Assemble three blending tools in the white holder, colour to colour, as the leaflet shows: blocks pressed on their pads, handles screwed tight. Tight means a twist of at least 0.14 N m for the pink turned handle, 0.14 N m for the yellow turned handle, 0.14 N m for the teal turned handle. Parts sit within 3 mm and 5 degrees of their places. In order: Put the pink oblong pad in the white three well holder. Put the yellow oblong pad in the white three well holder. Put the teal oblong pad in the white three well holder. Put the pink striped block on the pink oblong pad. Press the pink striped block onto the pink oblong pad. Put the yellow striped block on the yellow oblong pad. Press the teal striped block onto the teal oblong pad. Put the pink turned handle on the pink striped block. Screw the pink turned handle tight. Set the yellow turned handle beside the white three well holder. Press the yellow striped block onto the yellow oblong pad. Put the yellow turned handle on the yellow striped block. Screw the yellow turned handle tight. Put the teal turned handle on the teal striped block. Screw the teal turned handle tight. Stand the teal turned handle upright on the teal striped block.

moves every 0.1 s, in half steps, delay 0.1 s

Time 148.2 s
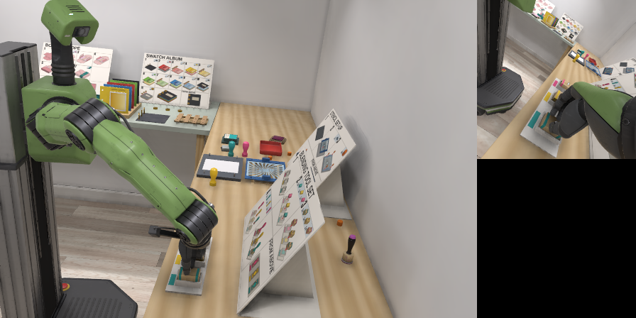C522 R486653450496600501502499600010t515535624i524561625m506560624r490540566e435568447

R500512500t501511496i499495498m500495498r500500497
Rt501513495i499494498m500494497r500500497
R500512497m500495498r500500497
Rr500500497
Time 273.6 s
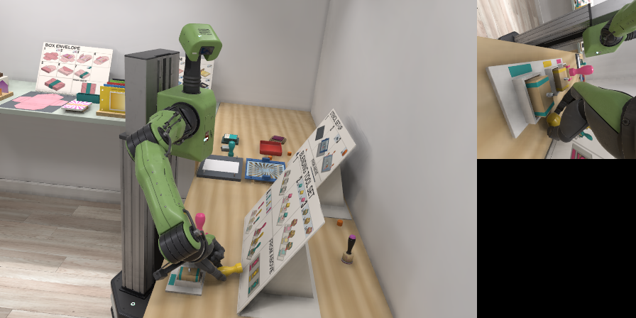C522 R507661458564576512480502598014t515527625i515567626m507543574r490540566e455592486

Rt501511497i502488497m500500497r500500497
Rt501512497m500500497
R500498500t501512497i501489497m500500497r500500497
R500486500501500499500i501489497m500500497r500500497
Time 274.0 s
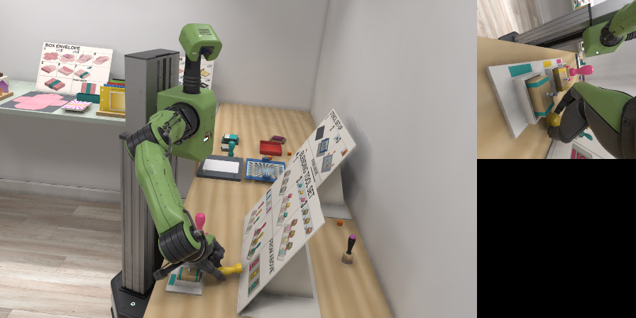C522 R507661458564576512480502598012t515527624i516566625m507543571r490540563e455592486

R500470500504498496500m500500497
R500448500507498496500m500500497r500500497
R500428497507498496500
R503412497506498497500m500500497r500501497
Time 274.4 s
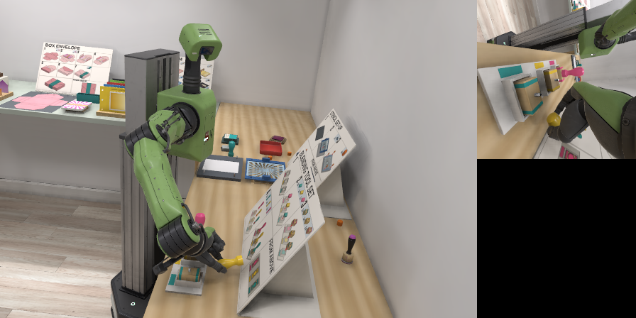C522 R507653458565574515479499598012t515527624i516566625m507543567r490540560e455591486

R504402501507498499500
R517398514507498504500
R530402532508500511500m500501498r500501499
R544410552508502520500
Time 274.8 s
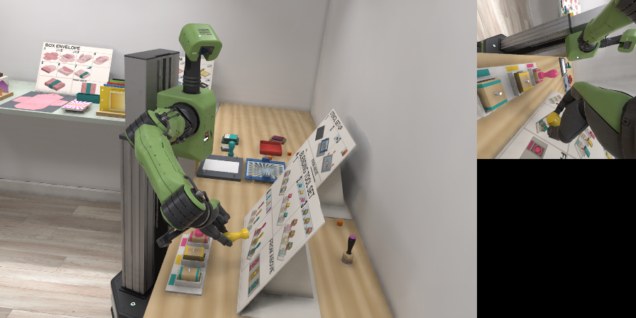C522 R509633459564574519478494597012t515527624i516566625m507543565r490541557e455584488

R551420567508504526500
R551432579506504530500m500501499r500501499
R544442586505506531500
R541452594502508534500
